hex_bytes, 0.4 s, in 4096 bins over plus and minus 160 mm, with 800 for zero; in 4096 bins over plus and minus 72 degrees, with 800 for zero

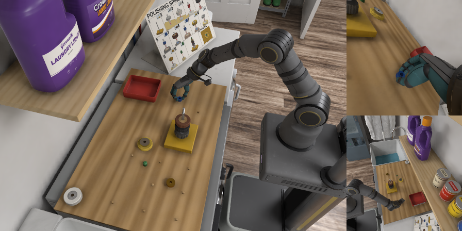R 52 877 843, -2 99 -12, -99 -4 -15, 14, tips 13 27 104, 20 54 105, 5 53 105. Base. Camera 902, 2 76 64, 100 -3 0

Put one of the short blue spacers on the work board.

7FD8057DB7FC7FD822CD47F073A83780E869819803864821800800800
